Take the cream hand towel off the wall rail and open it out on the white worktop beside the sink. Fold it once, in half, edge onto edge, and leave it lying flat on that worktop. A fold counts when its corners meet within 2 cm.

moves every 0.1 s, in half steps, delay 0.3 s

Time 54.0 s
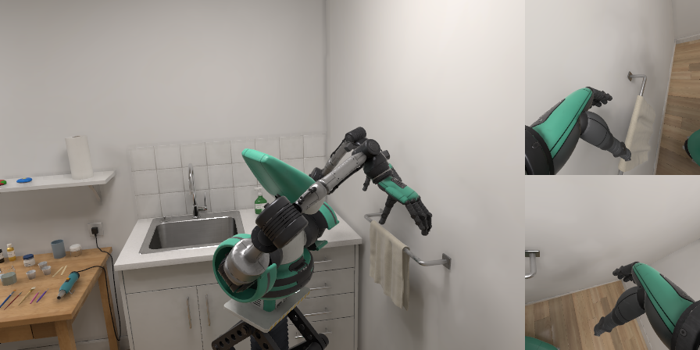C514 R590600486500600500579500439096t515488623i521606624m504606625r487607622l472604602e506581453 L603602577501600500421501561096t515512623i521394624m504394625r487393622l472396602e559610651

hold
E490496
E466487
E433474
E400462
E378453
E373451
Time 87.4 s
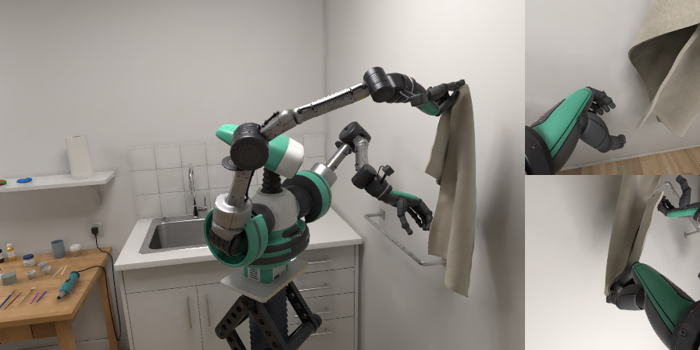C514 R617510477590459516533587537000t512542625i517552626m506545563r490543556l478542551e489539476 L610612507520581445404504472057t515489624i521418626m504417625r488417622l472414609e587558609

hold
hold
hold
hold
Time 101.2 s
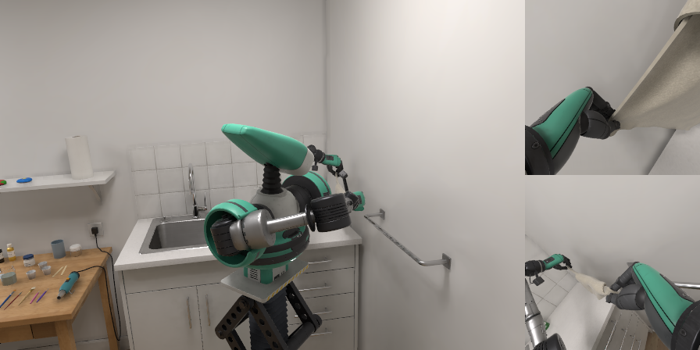C514 R580622613471537588595499532000t513542625i517552626m506545563r490543556l478542551e540589486 L592621725530580551405523521000t515461625i521450626m504453626r488453622l472450610e527641651

hold
hold
hold
hold
hold
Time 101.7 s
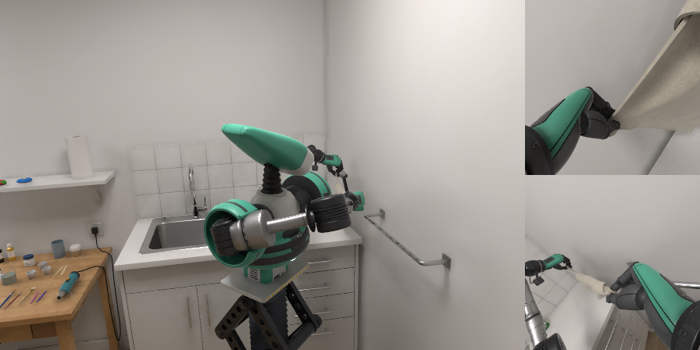C514 R579622613471537588595500532000t513542625i517552626m506545563r490543556l478542551e540589486 L592621725530580551405523521000t515461625i521450626m504453626r488453622l472450610e527641651

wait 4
R497508500 L493508502501496499500
R492518503 L483522504504492498500
R483534506501498501500e511564491 L471540506506488500500e488518489
R479546508504498501500 L459552509507482498500e476546464
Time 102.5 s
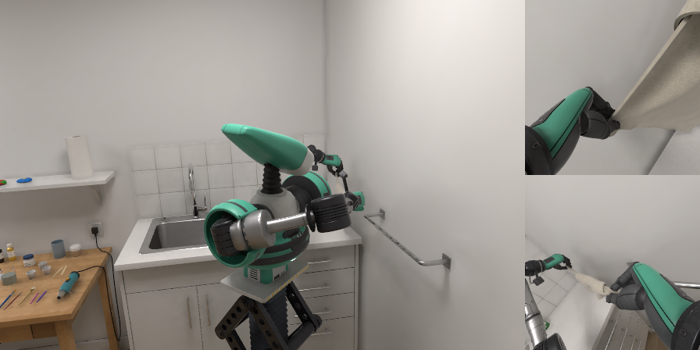C514 R579622613471537588595499532000t513542625i517553626m506545563r490543556l478542551e540589486 L592621725530580551405523521000t515461625i521450626m504453626r488453622l472450610e527641651

R476552508506498503500 L447556511505478494500
R473552508504498501500e498600493 L438554511501478490500
R471542511504498501500e493594499 L431542513497478486500
R469540513504498501500e489588503 L423538513495476482500
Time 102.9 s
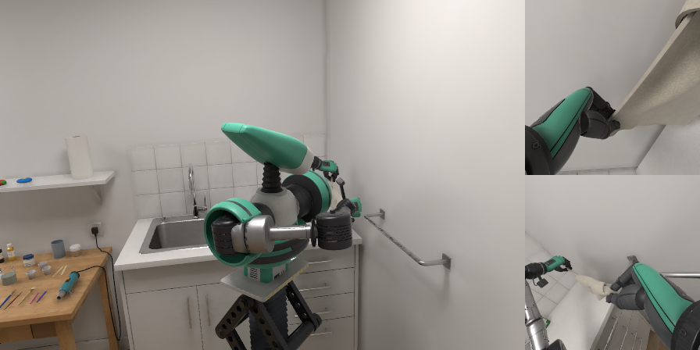C514 R576630615470535589595500533000t513542625i517553626m506545563r490543556l478542551e542601485 L585630727525577558403523511000t515461625i521450626m504453626r488453622l472450610e524647646

R469540513503498500500e483582506 L420536513492476479500
R471542511503498500500e479582508 L421536512492478479500
R471546511504498501500e473582508 L424540509492478479500
R471552508e466586510 L424546506493478478500
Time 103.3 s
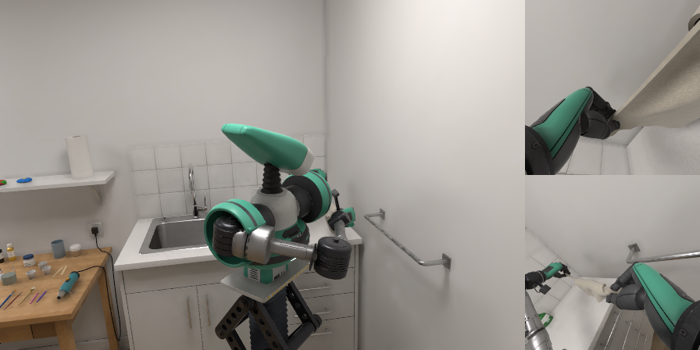C514 R571638617468532589594500534000t513542625i517553626m506545563r490543556l478542551e541621484 L572638729524576560405532496000t514461625i521450626m504452626r488453622l472450610e519657637

R472554507503498500500e459582512 L427550503492478476500
R473556508503498500500e457578512 L427554503492478476500
R473558508504500501500e454572515 L429554503495480476500
R475558507503500503500e452566513 L429556503495480476500
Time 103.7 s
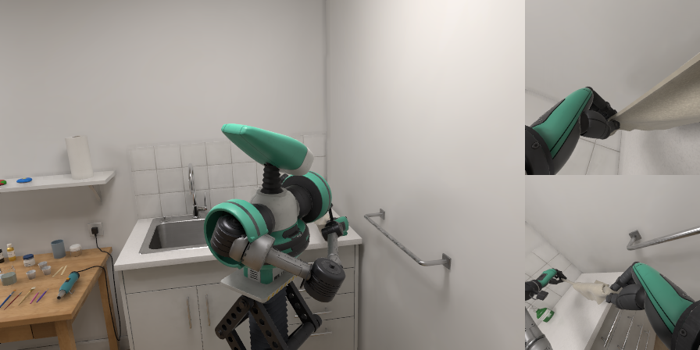C514 R564650620467530589594500535000t513542625i517553626m506545563r490543556l478542551e535639486 L553648731527575560415548478000t514461625i521450626m504452626r488453622l472450610e517664628

R476554505e455552513 L432556500493480478500
R478554504501498501500i510457471e461544510 L435562497493482478500
R478550504503498500500e465536509 L437564494493484478500e496512472
R480550504e468532508 L439566493493484478500e482508470
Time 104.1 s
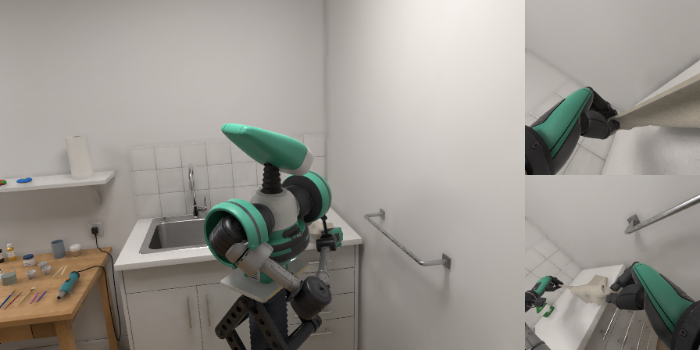C514 R559660621466528590594500535000t513542625i517553626m506545563r490543556l478542551e526654489 L539658732531573561428560465000t514461625i521450626m504452626r488453622l472450610e518669620

R480548504503500500500i510457471e469526507 L440564491493484480500e473504470
R480546504504500501500e472522507 L439566490493484480500e473502473
R480544504t508544475e476518505 L440564491495486479500e476500478
R482544502501498501500e482514505 L444560493495486479500e480498487
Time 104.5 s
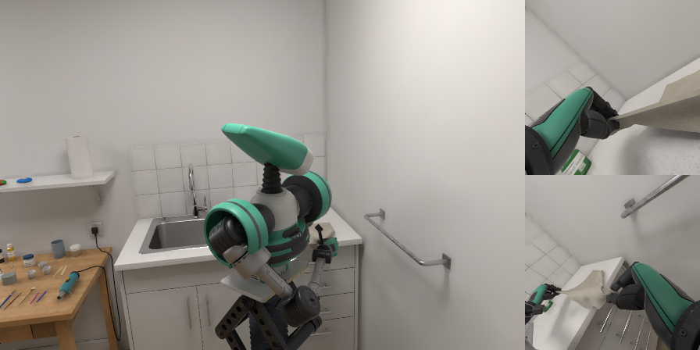C514 R554672622465527590593500536000t513542625i516553626m506545563r490543556l478542551e518662491 L526672731536571561443568454000t514461625i521450626m504452626r488453622l472450610e517672614

R486534501e486510503 L459546495497488486500e485498492
R492520500e492506503 L473528497497492492500e490498496
R497510500 L486514498
hold
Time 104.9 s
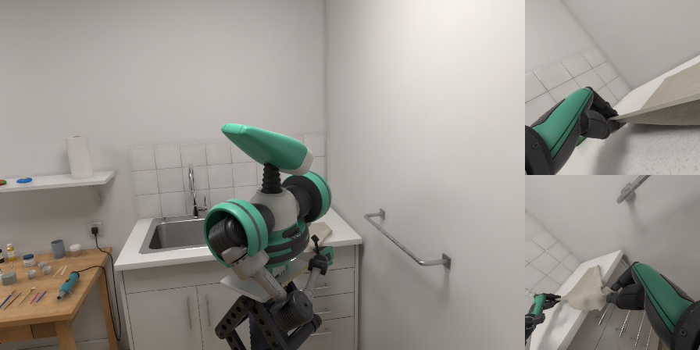C514 R550681623465525590593500537000t513542625i516553626m506545563r490543556l478542551e513666493 L513685729540567562460574446000t513461624i521450625m504451626r488453622l472450610e512672610

hold
R500498500
hold
hold
hold
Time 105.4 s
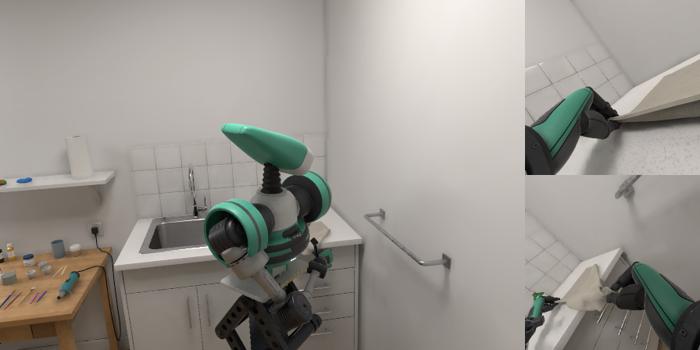C514 R549684623464524590593500537000t513543625i516553626m506545563r490543556l478542551e512667493 L510689729540567563464575444000t513461624i521450625m504451626r488453622l472450610e511671609

R500498500
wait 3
R500500500501500501500 L510488498501502501500
R501500499 L521476498503506506500e507504498
R506500497500502503500e487508502 L537456496505510513500e513506498
R508502494499502507500e483512504 L551440495506512517500e510504498
R508502494499502507500 L558430493507514520500e508502500
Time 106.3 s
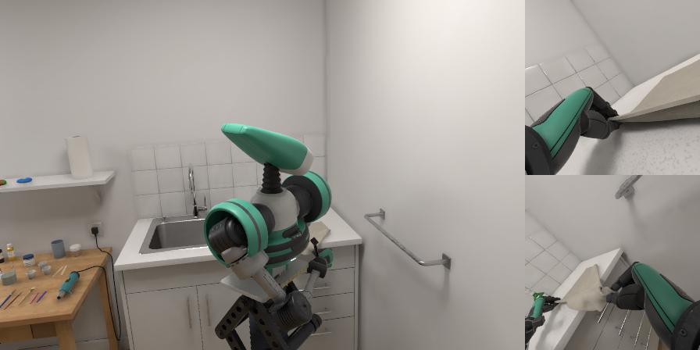C514 R549684623464524590593500537000t513543625i516553626m506545563r490543556l478542551e512667493 L510689729540567563464575444000t513461624i521450625m504451626r488453622l472450610e511672609

R508502494499502507500 L559428492508516521500e504500504
R510502495499504507500e487510505 L562426492508516521500
R510504495500504508500e483512506 L562428492508516521500
R510504495500504508500e482512508 L562428489508518521500
